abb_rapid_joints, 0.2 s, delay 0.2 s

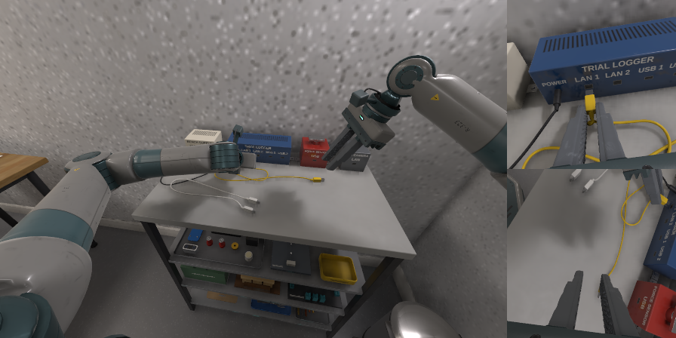R joints 88 24 -62 92 -87 95 -51, 644 -27 138, 7 38 -92, 86 44 25, 26. L joints 74 49 -75 125 -151 90 80, 698 270 36, 79 14 -59, 18 -98 0, 14. Torso joints 561. Base. Head 20 36. Camera 138 30 451, 76 27 -60, 33 -94 0
T_ROB_R: MoveAbsJ [87.7,24.3,-61.7,91.9,-86.6,94.9,-51.1], vmax, fine, tool0;
T_ROB_R: g_MoveTo 25.8;
T_ROB_L: MoveAbsJ [74.0,49.3,-75.4,124.8,-150.7,89.6,80.1], vmax, fine, tool0;
T_ROB_L: g_MoveTo 13.8;
Set_torso [561.2];
Set_base [0.0,0.0,0.0];
Set_head [19.5,36.4];

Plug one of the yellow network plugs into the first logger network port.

T_ROB_L: MoveAbsJ [74.2,48.8,-75.2,122.7,-150.6,88.8,79.4], vmax, fine, tool0;
T_ROB_L: g_MoveTo 0.0;
